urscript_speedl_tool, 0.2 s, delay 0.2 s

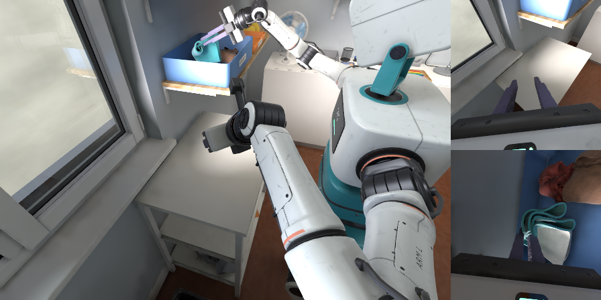R -94 279 1034, -84 46 29, 44 89 -15, 10. L -35 383 475, -35 67 65, 88 0 48, 44. Base. Camera 1545, -2 66 75, 100 2 0

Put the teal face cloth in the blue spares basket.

speedl(in_tool([-0.005, 0.043, -0.040, -0.05, 0.00, 0.00]), a=5) # right
rq_move(243) # right
speedl(in_tool([0.000, 0.000, 0.000, 0.00, 0.00, 0.00]), a=5) # left
rq_move(167) # left
set_base([0.000, 0.000, 0.00])
